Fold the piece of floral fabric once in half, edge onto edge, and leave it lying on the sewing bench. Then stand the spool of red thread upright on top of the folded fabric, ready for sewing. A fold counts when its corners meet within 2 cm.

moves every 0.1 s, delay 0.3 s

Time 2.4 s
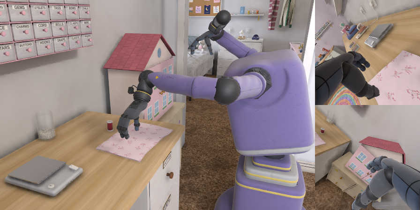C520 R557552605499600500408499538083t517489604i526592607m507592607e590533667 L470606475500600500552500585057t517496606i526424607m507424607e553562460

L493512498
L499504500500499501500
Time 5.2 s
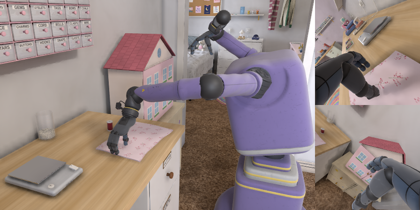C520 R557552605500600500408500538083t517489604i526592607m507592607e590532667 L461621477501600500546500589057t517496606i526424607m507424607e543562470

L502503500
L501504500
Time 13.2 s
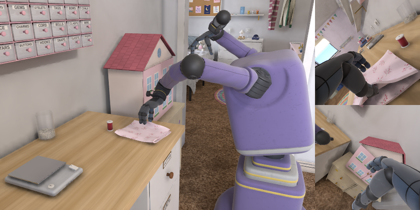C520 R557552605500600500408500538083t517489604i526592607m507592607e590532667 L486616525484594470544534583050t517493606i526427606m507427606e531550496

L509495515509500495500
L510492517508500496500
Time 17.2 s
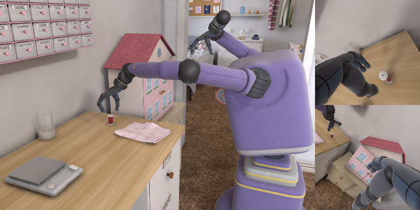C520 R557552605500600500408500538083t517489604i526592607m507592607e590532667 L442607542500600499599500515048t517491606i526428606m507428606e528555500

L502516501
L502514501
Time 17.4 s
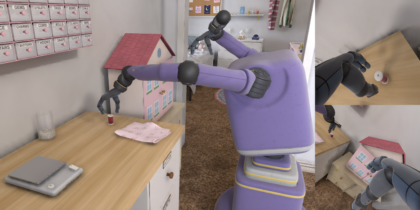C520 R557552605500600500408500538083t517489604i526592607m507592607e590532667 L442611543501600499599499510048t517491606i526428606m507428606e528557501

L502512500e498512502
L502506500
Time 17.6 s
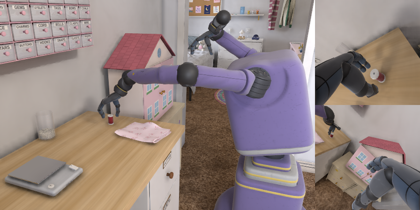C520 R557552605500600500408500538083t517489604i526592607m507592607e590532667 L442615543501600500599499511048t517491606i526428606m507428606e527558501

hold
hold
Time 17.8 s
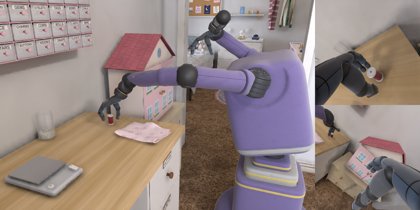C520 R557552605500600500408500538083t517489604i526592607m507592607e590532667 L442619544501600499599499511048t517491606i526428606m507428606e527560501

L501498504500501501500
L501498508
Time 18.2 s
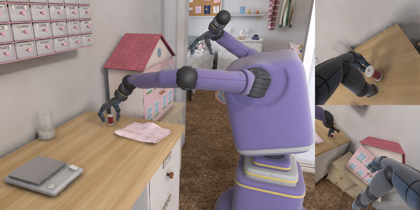C520 R557552605500600500408500538083t517489604i526592607m507592607e590532667 L442620544501600500599500511048t517491606i526428606m507428606e527562501

hold
hold
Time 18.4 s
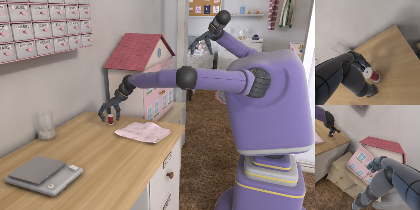C520 R557552605500600500408500538083t517489604i526592607m507592607e590532667 L442620546500600500600500510048t517491606i526428606m507428606e526562502

hold
Lt500488500i500512500m500512500
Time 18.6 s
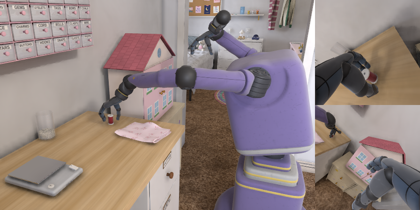C520 R557552605500600500408500538083t517489604i526592607m507592607e590532667 L442620547500600500600500510048t517491606i526428606m507428606e526562503

hold
Lt500489500i500512500m500512500
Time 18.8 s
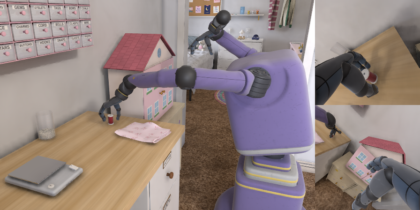C520 R557552605500600500408500538083t517489604i526592607m507592607e590532667 L442620547500600500600500510048t517491606i526428606m507428606e526562503

Lt500490500i500505500m500505500
Lt500497500i500505500m500505500
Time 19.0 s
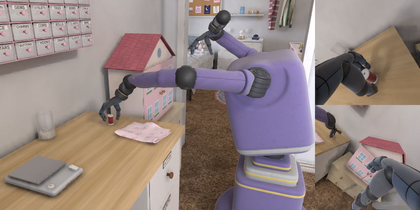C520 R557552605500600500408500538083t517489604i526592607m507592607e590532667 L442620547500600500600500510043t517489606i526431607m507431607e526562503

Lt500496500i500505500m500505500
Lt500500499i500501500m500501500
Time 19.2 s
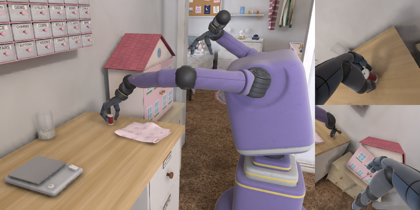C520 R557552605500600500408500538083t517489604i526592607m507592607e590532667 L442620547500600500600500510024t517480606i526441607m507441607e526562503

Lt500495498i500502498m500500499
Lt500493498i500503498m500500499
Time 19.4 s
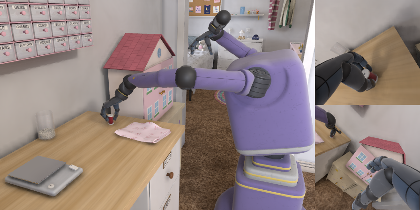C520 R557552605500600500408500538083t517489604i526592607m507592607e590532667 L442620547500600500600500510019t517477606i526443607m507443607e526562503

Lt500493498i500505498m500502499
Lt500494499
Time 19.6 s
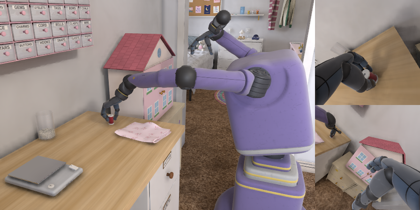C520 R557552605500600500408500538083t517489604i526592607m507592607e590532667 L442620547500600500600500510019t517478606i526443607m507443607e526562503

hold
hold
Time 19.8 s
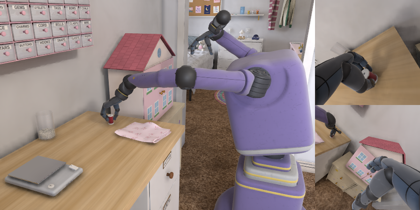C520 R557552605500600500408500538083t517489604i526592607m507592607e590532667 L442620547500600500600500510017t517476605i526443606m507443606e526562503

L504490500t500494499m500502500
L507482499
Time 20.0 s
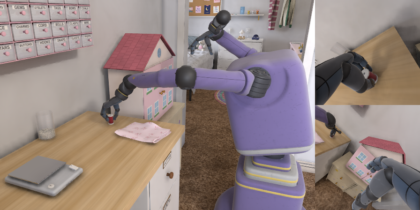C520 R557552605500600500408500538083t517489604i526592607m507592607e590532667 L442620547500600500600500510017t517476605i526443606m507443606e526562503

L511475496501500500500
L516472493
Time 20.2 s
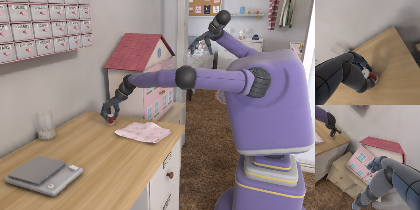C520 R557552605500600500408500538083t517489604i526592607m507592607e590532667 L442620547500600500600500510017t517476605i526443606m507443606e526562503

L524473487
L531478481
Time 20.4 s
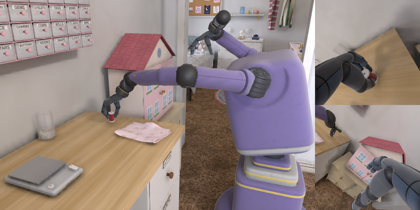C520 R557552605500600500408500538083t517489604i526592607m507592607e590532667 L443617547500600500600500510017t517476605i526443606m507443606e527560502

L537486476
L540494474
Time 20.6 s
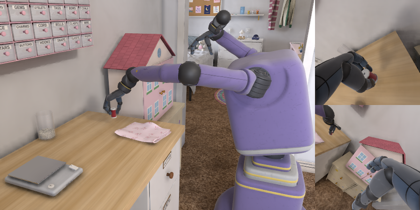C520 R557552605500600500408500538083t517489604i526592607m507592607e590532667 L448610545500600501600500510017t517476605i526443606m507443606e528557498

L541498474
L540501474e522512465
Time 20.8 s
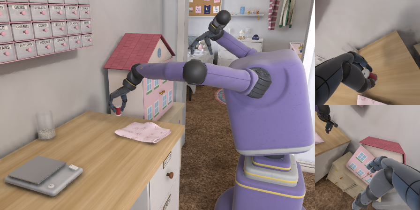C520 R557552605500600500408500538083t517489604i526592607m507592607e590532667 L455606540499600500600501510017t517476605i526443606m507443606e532554490

L538506476
L534511478500500499500
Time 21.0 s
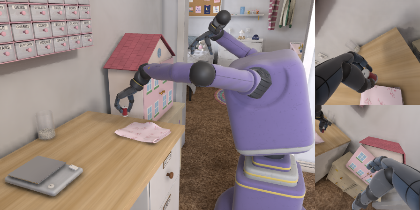C520 R557552605500600500408500538083t517489604i526592607m507592607e590532667 L461605535499600500600501510017t517476605i526443606m507443606e537553481

L528514483
L521517487
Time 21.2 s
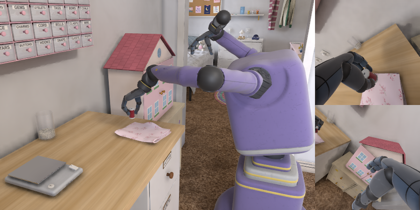C520 R557552605500600500408500538083t517489604i526592607m507592607e590532667 L471606528499600500600501510017t517476605i526443606m507443606e543555472

L513516492
L508512496
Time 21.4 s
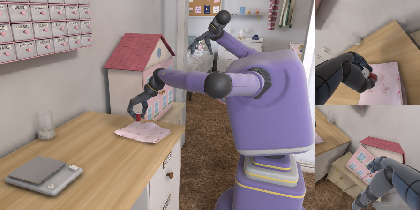C520 R557552605500600500408500538083t517489604i526592607m507592607e590533667 L477608524499600500600501510017t517476605i526443606m507443606e548559465

L505506499
hold
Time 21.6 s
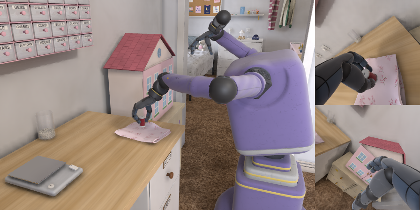C520 R557552605500600500408500538083t517489604i526592607m507592607e590532667 L482613520499600500600501510017t517476605i526443606m507443606e551562461

hold
L501498500
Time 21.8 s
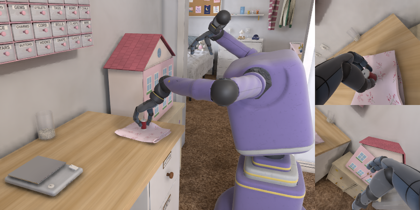C520 R557552605500600500408500538083t517489604i526592607m507592607e590533667 L483616519500600500600500510017t517476605i526443606m507443606e553564460

hold
L501500500
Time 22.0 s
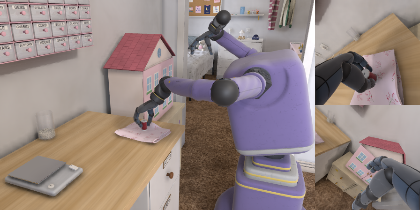C520 R557552605500600500408500538083t517489604i526592607m507592607e590533667 L483616519500600500600500510017t517476605i526443606m507443606e553564460

L501502500
L501502500
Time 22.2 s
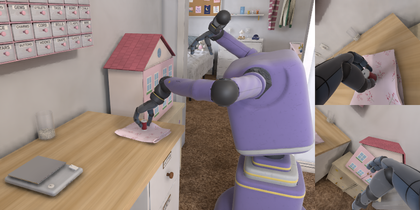C520 R557552605500600500408500538083t517489604i526592607m507592607e590533667 L483616519500600500600500510017t517476605i526443606m507443606e553564460

L501502500
L501503500
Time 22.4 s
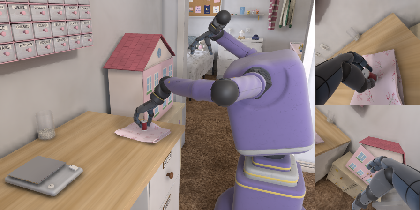C520 R557552605500600500408500538083t517489604i526592607m507592607e590533667 L483616519500600500600500510017t517476605i526443606m507443606e553564460

L501503501
L501503501
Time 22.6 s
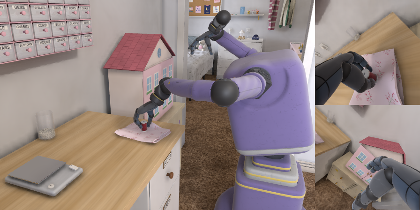C520 R557552605500600500408500538083t517489604i526592607m507592607e590533667 L483617519500600500600500510017t517476605i526443606m507443606e553564460

L501497500
hold
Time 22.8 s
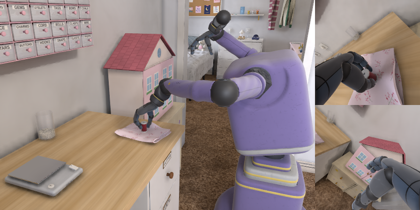C520 R557552605499600500408499538083t517489604i526592607m507592607e590532667 L483618519500600500600500510017t517476605i526444606m507443606e553564460

hold
hold
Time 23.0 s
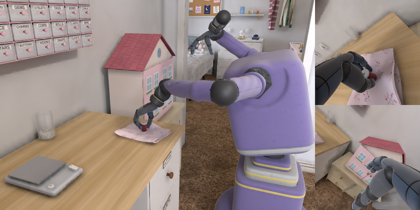C520 R557552605499600500408499538083t517489604i526592607m507592607e590532667 L483619519500600500600500510017t517476605i526444606m507444606e552564460

hold
hold
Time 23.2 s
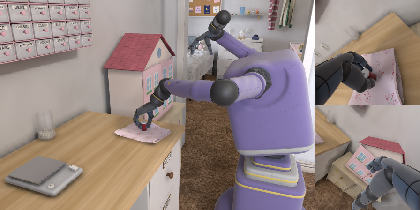C520 R557552605500600500408500538083t517489604i526592607m507592607e590533667 L483618519500600500600500510017t517476605i526444606m507444606e552564460

Lt500497499i500502499
Lt500501500i500501500m500501500
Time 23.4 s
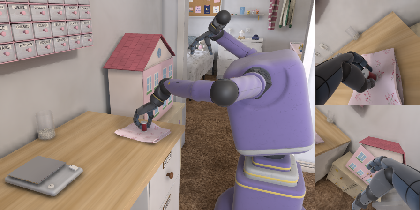C520 R557552605500600500408500538083t517489604i526592607m507592607e590533667 L483618519500600500600500510017t517476605i526444606m507444606e552564460

Lt500502500i500498500m500498500
Lt500504500i500495500m500495500
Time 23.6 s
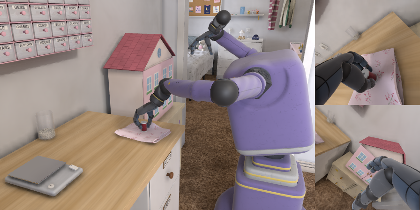C520 R557552605500600500408500538083t517489604i526592607m507592607e590533667 L483618519500600500600500510017t517476605i526444606m507444606e552564460

Lt500510500i500488500m500489500
Lt500515500i500485500m500485500
